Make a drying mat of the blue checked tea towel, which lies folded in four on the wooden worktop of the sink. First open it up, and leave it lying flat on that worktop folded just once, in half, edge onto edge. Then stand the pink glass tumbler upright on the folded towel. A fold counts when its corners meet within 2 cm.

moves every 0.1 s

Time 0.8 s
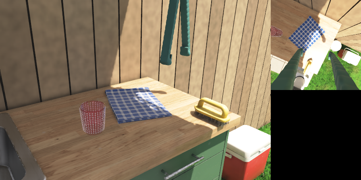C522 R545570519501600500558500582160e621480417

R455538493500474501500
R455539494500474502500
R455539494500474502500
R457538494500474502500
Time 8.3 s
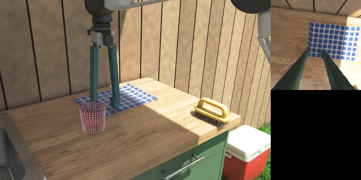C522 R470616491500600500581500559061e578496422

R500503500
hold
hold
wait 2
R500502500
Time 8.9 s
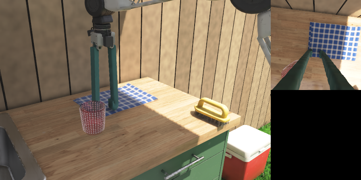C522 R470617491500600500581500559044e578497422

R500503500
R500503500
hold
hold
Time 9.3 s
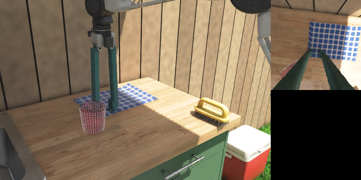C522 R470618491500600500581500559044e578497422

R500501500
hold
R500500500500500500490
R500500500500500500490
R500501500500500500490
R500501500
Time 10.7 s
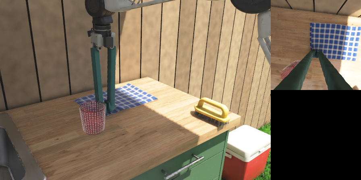C522 R470617491500600500581500559002e578496422

hold
hold
hold
R500501500
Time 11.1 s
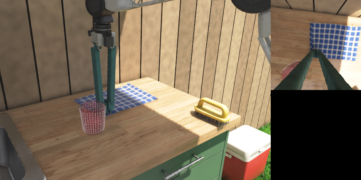C522 R470617491500600500581500559000e578496422

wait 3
R500503500
R500504500500500500540
R500503500500500500540
R500502500500500500540
R500502500500500500540
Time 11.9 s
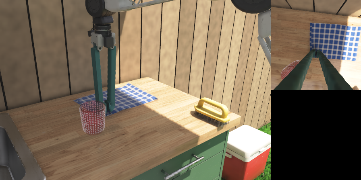C522 R470617491500600500581500559005e578496422

R500500499500500500540
R500500500500500500534
R500500500
hold
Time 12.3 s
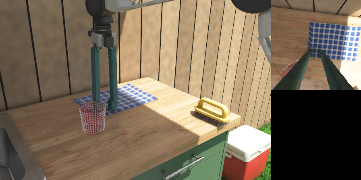C522 R470617491500600500581500559043e578496422

hold
hold
R500501500
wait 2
R500498500
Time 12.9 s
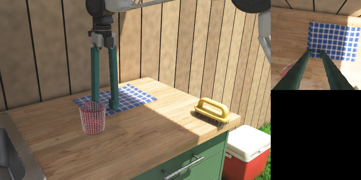C522 R470617491499600500581500559050e578496422

R500496500500500500494
hold
R500499500500500500495
hold
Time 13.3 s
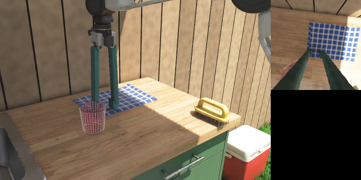C522 R470617491500600500581500559050e578496422

hold
hold
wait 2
R500501500
R500503500
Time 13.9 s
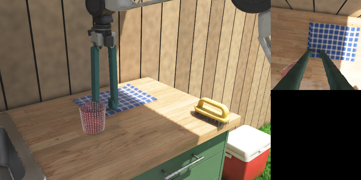C522 R470617491500600500581500559045e578496422

R500504500
R501503500
R501502500
hold
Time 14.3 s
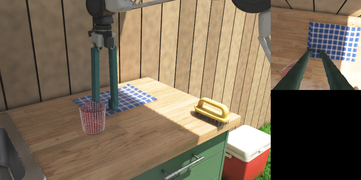C522 R470618491499600500581501559045e578496422

R500501500
hold
R501501500500500499490
R501501500500500499490
R500501500500500500490
hold
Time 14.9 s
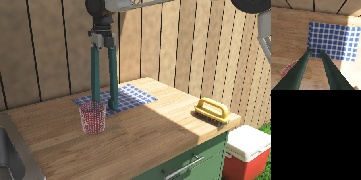C522 R470618491499600500581501559044e578496422

hold
R501501500500500499490
R501501500500500499490
R500501500500500500490
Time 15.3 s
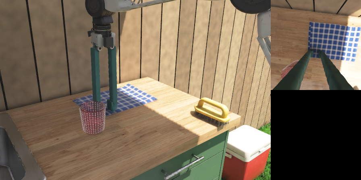C522 R470617491500600500581500559029e578497422

R500501500501500500490
R501501501501500500490
R501501500500500500490
R501501500500500500491
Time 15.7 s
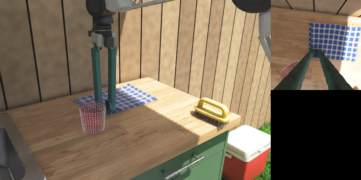C522 R470618491499600500581501559012e578496422

R500501500500500499493
R500500500500500499495
hold
R501501500
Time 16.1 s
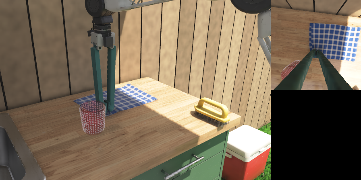C522 R470617491500600500581500559001e578497422

hold
hold
hold
hold
hold
R500501500
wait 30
R500501500500500500511
hold
hold
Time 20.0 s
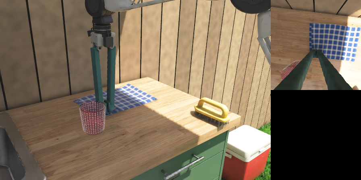C522 R470617491500600500580500559004e578497422

hold
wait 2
R501500500500500500488
hold
R500500500
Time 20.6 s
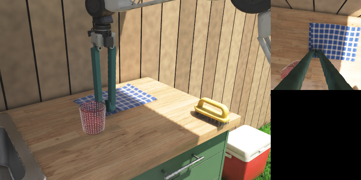C522 R470617491500600500580500559012e578496422

hold
hold
hold
hold
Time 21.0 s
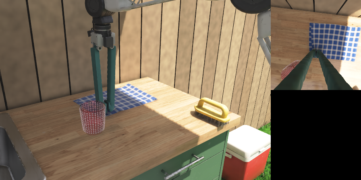C522 R470617491500600500580500559002e578497422

hold
hold
hold
hold
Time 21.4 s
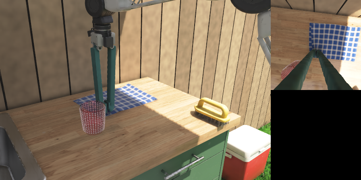C522 R470617491500600500580500559001e578496422

hold
R501495505499500501500
R503489511498500503500
R505482519497500505500
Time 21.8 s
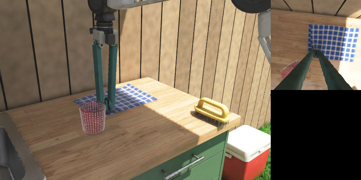C522 R471614494497600498580503559001e579496423

R505476524496500506500
R505473526496500506500
R505475525496500505500
R504480520497500504500
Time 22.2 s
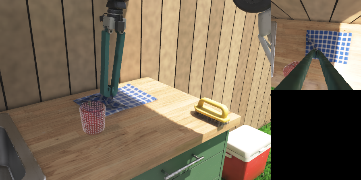C522 R472605503490599493580512559001e583497430

R503487514498500503500
R501494506499500502500
R501498502
hold
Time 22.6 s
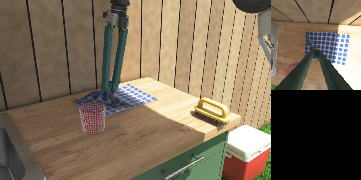C522 R473601507487599491579516559001e585497433

hold
R500500501
R502498508499500501500
R506497517497500503500
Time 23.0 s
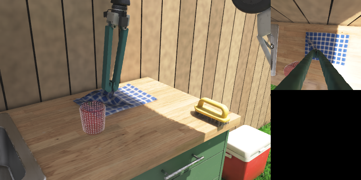C522 R473601508487599491579516559001e585498434

R511496529495500507500
R514494539494500509500
R517492545493500510500
R519493546493500510500
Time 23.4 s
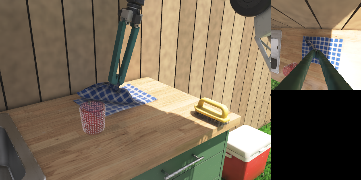C522 R480598526475595481576532556001e589501446

R525495545493500510500
R530496542494500510500
R536498537495500509500
R541500532495500507500
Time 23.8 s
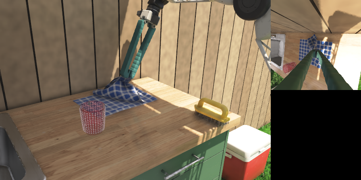C522 R493597543462588472571547553001e599505461

R544501528496500505500
R545503526496500504500
R546503525496500504500
R547504524496500505500
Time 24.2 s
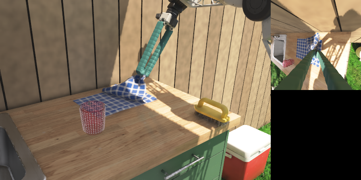C522 R512598554455583467567556549001e610507470

R547505521496500505500
R548506519496499504500
R549506517497499504500
R550507515497500503500
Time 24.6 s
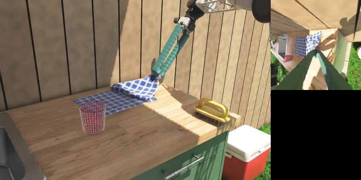C522 R533600563449577463562563546001e622509478

R550508512497500503500
R550510512496499503500
R550512511497499503500
R549514512497499502500
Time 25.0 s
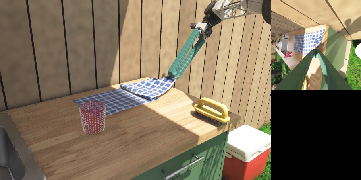C522 R551604567445573460559568544001e634511484

R548517511498499502500
R547520511498499501500
R542524509
R534525509
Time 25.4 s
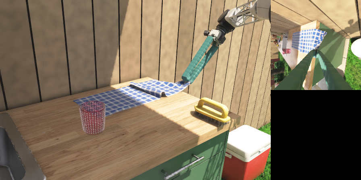C522 R573614573442570458556571542001e644516490

R523522507500500499500
R513516505
R506509502
hold
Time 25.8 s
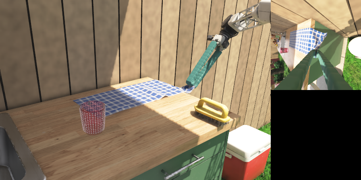C522 R578620575443570458557571541001e647518493

hold
hold
hold
R500500500500500500539
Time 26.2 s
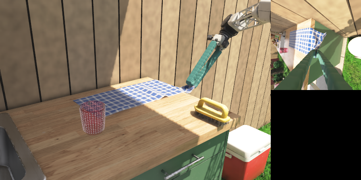C522 R578620574443571458557571542001e647518493

hold
hold
hold
hold
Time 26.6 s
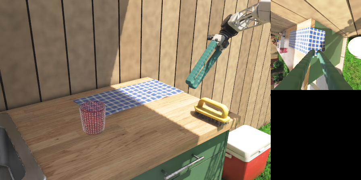C522 R578620574443571458557571542015e647518493

hold
hold
hold
hold
